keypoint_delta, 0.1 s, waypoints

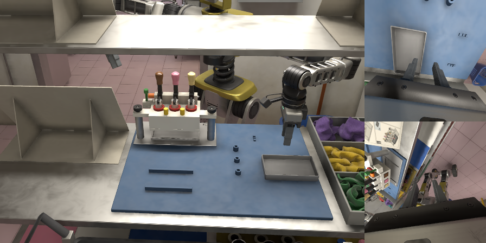R -275 581 1336, 36 88 -30, -56 46 68, 36. L 319 657 923, 0 100 1, 13 0 99, 39. Base. Camera 1637, -1 54 84, 100 2 0

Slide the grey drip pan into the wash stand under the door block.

R499500501 L509541494495501498503500497 B500500500
